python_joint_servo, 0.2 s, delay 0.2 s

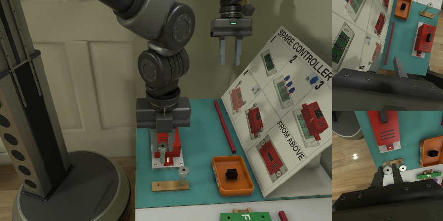R joints 87 23 -126 84 -53 1 -140, 542 -236 908, 0 0 -100, 93 38 0, 24. L joints 71 20 -80 67 -62 -6 -118, 642 94 983, 17 -40 -90, -93 -38 0, 33. Torso joints 888. Base. Camera 683 -672 1354, -24 76 -60, 95 31 2
right.servo_j([1.513, 0.393, -2.201, 1.461, -0.920, 0.013, -2.436])
right.gripper.move(0.024)
left.servo_j([1.246, 0.348, -1.394, 1.165, -1.089, -0.106, -2.059])
left.gripper.move(0.033)
torso.move(0.888)
base.move(0.000, 0.000, 0.000)

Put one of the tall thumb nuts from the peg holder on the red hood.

right.servo_j([1.496, 0.285, -2.230, 1.414, -0.892, 0.026, -2.603])
right.gripper.move(0.000)
left.servo_j([1.246, 0.348, -1.393, 1.167, -1.089, -0.107, -2.058])
